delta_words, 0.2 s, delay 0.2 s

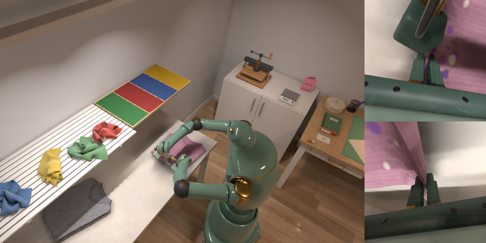R -64 1468 1131, -25 89 39, -61 17 -78, 7. L 57 1470 1036, -27 87 41, 61 -17 77, 8. Base. Camera 2302, 5 70 71, 100 -8 0

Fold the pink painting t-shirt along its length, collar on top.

R right 0 tipaway 0 close 3 L right 0 tipaway 0 close 1 B527560500
